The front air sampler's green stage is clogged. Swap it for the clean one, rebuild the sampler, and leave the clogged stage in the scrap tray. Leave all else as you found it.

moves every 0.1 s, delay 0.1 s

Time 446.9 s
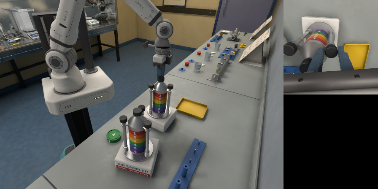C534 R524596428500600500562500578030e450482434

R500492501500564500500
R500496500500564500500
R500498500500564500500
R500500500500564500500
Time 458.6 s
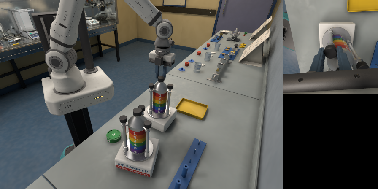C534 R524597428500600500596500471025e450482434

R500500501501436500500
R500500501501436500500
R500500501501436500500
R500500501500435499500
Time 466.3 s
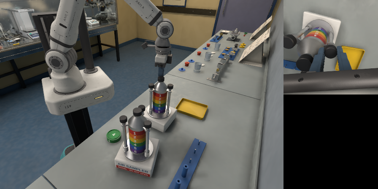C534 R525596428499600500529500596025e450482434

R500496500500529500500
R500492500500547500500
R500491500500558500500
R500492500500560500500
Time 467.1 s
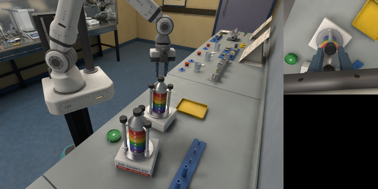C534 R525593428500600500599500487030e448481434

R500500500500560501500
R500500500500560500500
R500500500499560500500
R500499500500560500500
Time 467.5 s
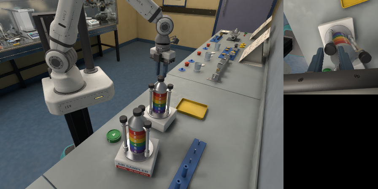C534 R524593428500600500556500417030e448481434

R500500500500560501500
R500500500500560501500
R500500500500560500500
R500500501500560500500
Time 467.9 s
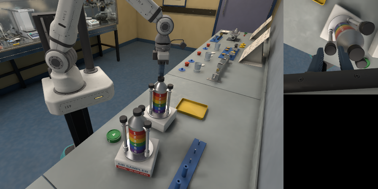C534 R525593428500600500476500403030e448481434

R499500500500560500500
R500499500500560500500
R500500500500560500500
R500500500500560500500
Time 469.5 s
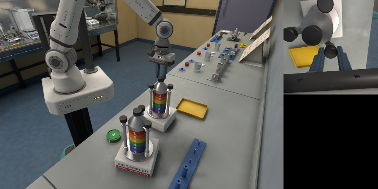C534 R525596428500600500412500548025e450482434

R500499500500442500500
R500499500500440500495
R500499500500440500500
R501499500500440500500
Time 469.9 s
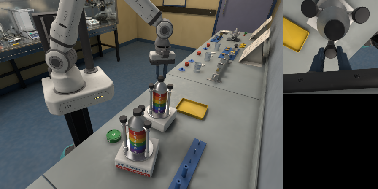C534 R524596428500600500405500468025e450482434

R501499500501440500500
R501499500501440500500
R501499500500440499500
R501498500500440499500
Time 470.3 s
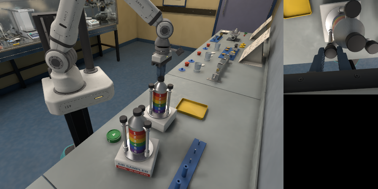C534 R524596428500600500460500408025e450482434

R501498500500440499500
R501498500500440500500
R501498500501440500500
R501498500501439500500
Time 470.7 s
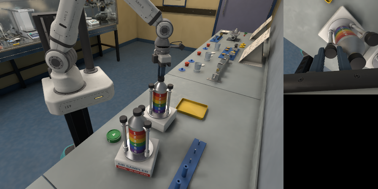C534 R524596428500600500542500409025e450482434

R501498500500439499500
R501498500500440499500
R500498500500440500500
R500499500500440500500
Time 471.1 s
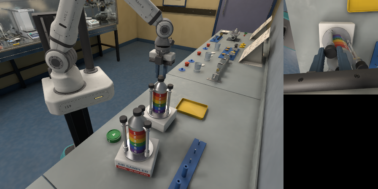C534 R525596428500600500596500471025e450482434

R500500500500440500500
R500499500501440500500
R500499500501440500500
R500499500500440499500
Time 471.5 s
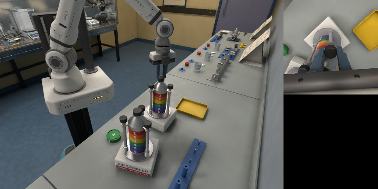C534 R525595428499600500586500552025e450482434

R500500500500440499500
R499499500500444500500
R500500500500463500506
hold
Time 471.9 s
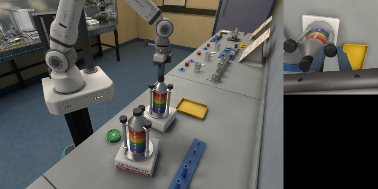C534 R525595428500600500530500595025e450482434

R500500501500497500505
hold
R500500500
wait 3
R500488500
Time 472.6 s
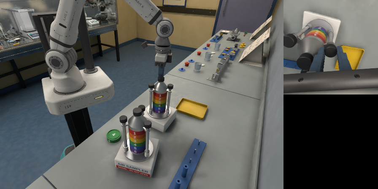C534 R525595428500600500527500596025e450482434

R500475500
R500461500
R499456500
R500453500
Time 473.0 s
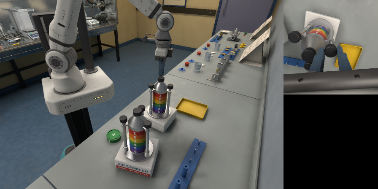C534 R525584428500600500527500596025e443479435

R500454500
R500454500
R500453500500503500500
R500448500500515500500
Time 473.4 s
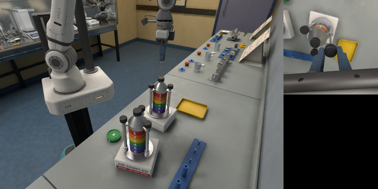C534 R525566428500600500528500596025e436477435

R500444498500529500500
R501447491500541501500
R502456482501546501500
R503474469500548500500
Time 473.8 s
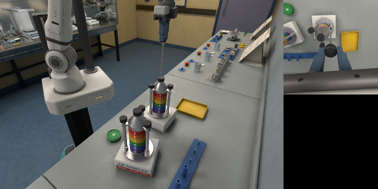C534 R525544426500600500566500575025e433476434

R503491458500548500500
R503509449500547501500
R505520443500545501500
R505527440499544500500
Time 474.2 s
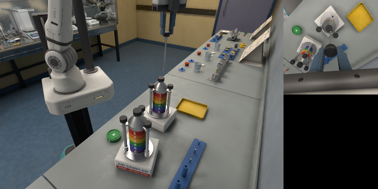C534 R526542409500600501598500519025e437477429

R504528439499543500500
R503528440499542500500
R505528440499542500500
R505528440499543500500
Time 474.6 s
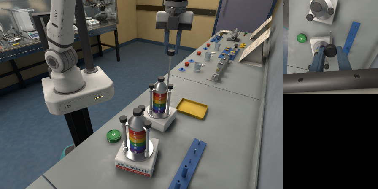C534 R527553384500600501592500460025e444481419

R504528440500543500500
R504528440500542500500
R505528440499542500500
R505528441499542500500
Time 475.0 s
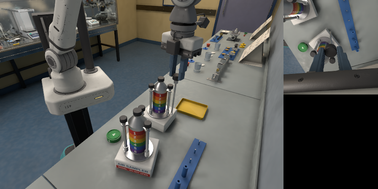C534 R529565360500600501553501415025e453489407

R504528441499542500500
R504529441500539500500
R504530443500535500500
R504531452499535500500
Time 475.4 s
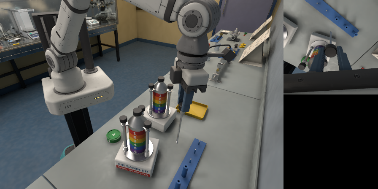C534 R530576336500600501499501400025e461502391

R503529464499535500500
R502523480499528500500
R501516492500517500500
R500508499500507500500
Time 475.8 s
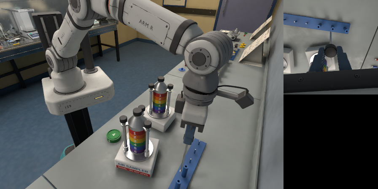C534 R531587323500600500457500410025e464510384

hold
hold
hold
R500500501
R500501500
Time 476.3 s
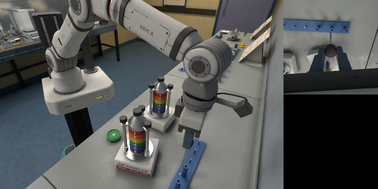C534 R531589323500600500454500411025e464510384

R499507498
R498514497
R498517497
R499516498
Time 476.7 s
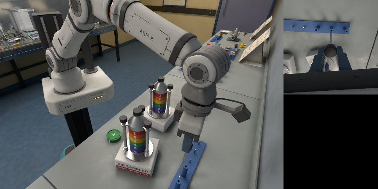C534 R531593322500600500454500411025e465512383

R499514499
R499515500
R500518500
R500522501
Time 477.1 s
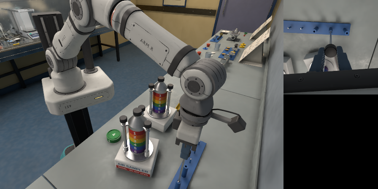C534 R530600322500600500454500411025e465514382

R500526500
R499527500
R499523500
R500516501
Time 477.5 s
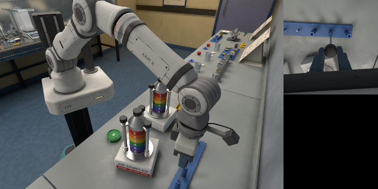C534 R530610322500600500454500411025e467517380

R500508501
hold
R500504500500500500500
hold
hold
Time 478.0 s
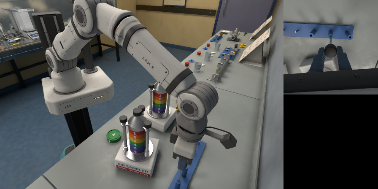C534 R530611322500600500454500411025e467518380

R500500500
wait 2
R500500500
R500499500
hold
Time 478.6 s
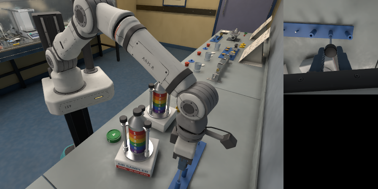C534 R530611322500600500454500411025e467518380

hold
hold
R500500500500500500515
R500500500500500500505
hold
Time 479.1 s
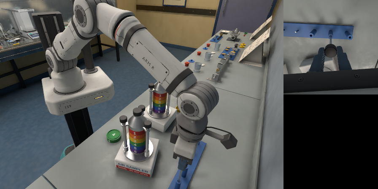C534 R530611322500600500454500411030e467518380

hold
R500497501500501500500
R500489501500506500500
R499478503500513500500
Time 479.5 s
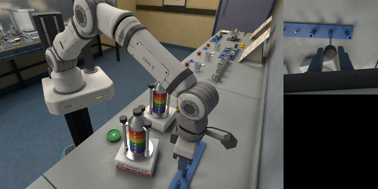C534 R530611322500600500453500412030e467517381

R497468513500528500500
R494463526500541500500
R491464542500545500500
R488468552500544500500
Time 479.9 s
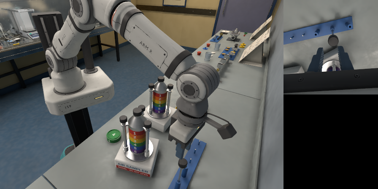C534 R529598329500600500421500439030e462505389

R487473558501545501500
R486477561501546501500
R486480562501547500500
R486481563500547500500
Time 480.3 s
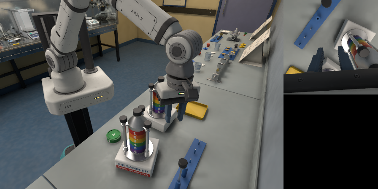C534 R524588352500600499400500497030e453491404

R486483563501548501500
R486487564501548501500
R486492564501549500500
R486495565500548500500
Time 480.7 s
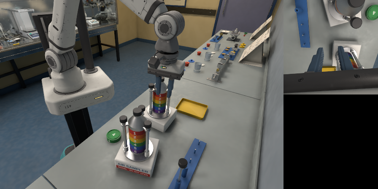C534 R519582377500600500420500560030e444481418

R486499564501544500500
R487503561501540501500
R489508550501539501500
R492511537501537500500
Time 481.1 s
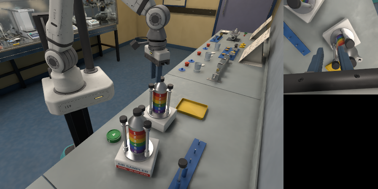C534 R513582403500600500468500595030e436477428

R496513521501529500500
R498511509500519500500
R500506501500509500500
R500502500
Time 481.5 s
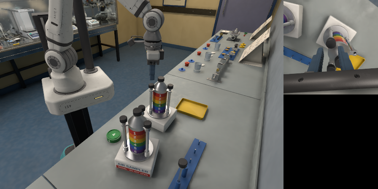C534 R512586410500600500504500600030e436477430

hold
hold
R500501500
R500508500
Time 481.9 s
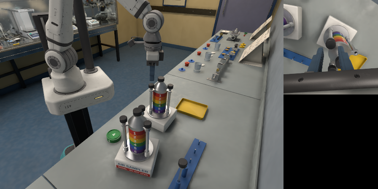C534 R512587410500600500505500600030e436477430

R500516500
R500521500
R500520500
R499517500
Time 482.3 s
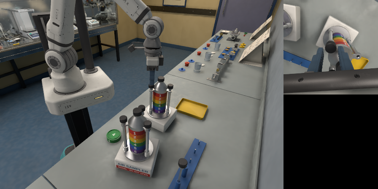C534 R512594410500600500505500600030e440479429

R499513500
hold
R500502500
hold
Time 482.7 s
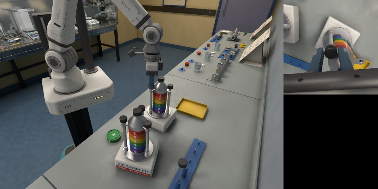C534 R512597410500600500505500600030e442479428

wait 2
R500500500500496500490
R500500500500489500500
R500500500500469500500
R500499500500450500500
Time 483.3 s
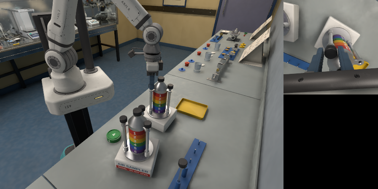C534 R512597410500600500494500600025e443479428

R500499500500439500500
R500499500500436500500
R500499500500436500493
R500499500500436500504
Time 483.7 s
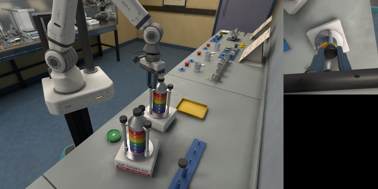C534 R512597410500600500422500562024e443479428

R500499500500436500500
R500499500500435500500
R500499500500436500500
R500499500500436500500
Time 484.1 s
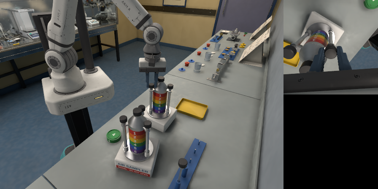C534 R512597410500600500403500477024e443479428

R500499500500436500500
R499499500500436500500
R499499500501436500500
R499499500501436500500
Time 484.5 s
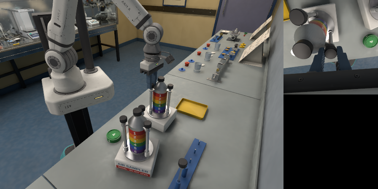C534 R512597410500600499456500410024e442479428

R499499500500436500500
R499499500500436500500
R499499500500436500500
R499499500500435500500
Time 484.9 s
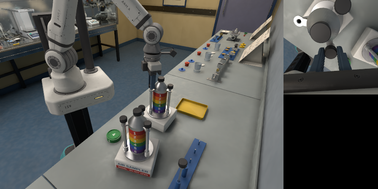C534 R512597410500600500543500410024e442479428

R499499499501435500500
R499499499501436500500
R499499499500436500500
R499499499500436500500
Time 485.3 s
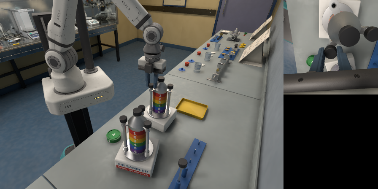C534 R512597410500600500597500477024e442479428

R500499499500436500500
R500499499500436499500
R500499499500436499500
R500499499500440499500
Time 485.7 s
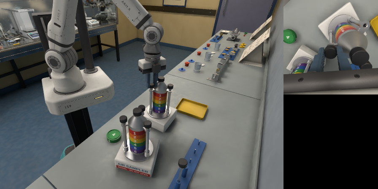C534 R512597410500600500579500561024e443479428

R500499499500461500500
R500499500500484500500
hold
hold
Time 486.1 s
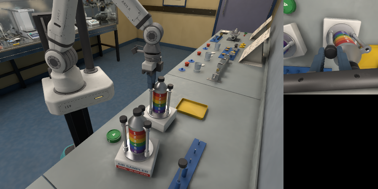C534 R512597410500600500543500590024e443479428

hold
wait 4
R499499500500504500515
R499498500500511500505
R499495500500530500500
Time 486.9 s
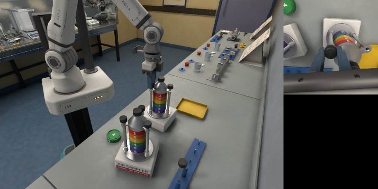C534 R512597410500600500549500587031e442479428

R500492500500550500500
R501491500500561500500
R500492500500564500500
R500495500500564500500
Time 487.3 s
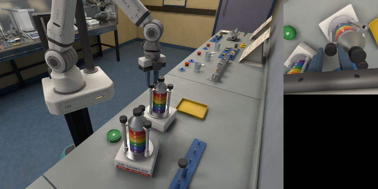C534 R512594410500600500596500528029e440478429

R499498500500564500500
R500500500500564501500
R500500500500564501500
R500500500500564500500
